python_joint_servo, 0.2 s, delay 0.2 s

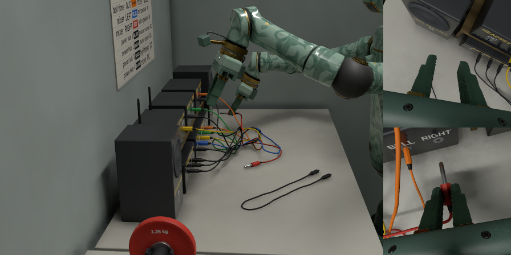R joints 83 33 -69 97 81 -101 85, 636 -153 86, 49 3 -87, 7 -100 0, 13. L joints 117 61 -80 85 116 -115 78, 605 441 284, 42 14 -90, 31 -95 0, 30. Torso joints 230. Base. Camera 366 1735 622, 21 -93 -30, -98 -21 -4
right.servo_j([1.443, 0.577, -1.209, 1.686, 1.416, -1.756, 1.489])
right.gripper.move(0.013)
left.servo_j([2.048, 1.070, -1.393, 1.492, 2.022, -2.005, 1.357])
left.gripper.move(0.030)
torso.move(0.230)
base.move(0.000, 0.000, 0.000)

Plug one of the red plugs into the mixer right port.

right.servo_j([1.393, 0.495, -1.207, 1.492, 1.288, -1.605, 1.333])
right.gripper.move(0.000)
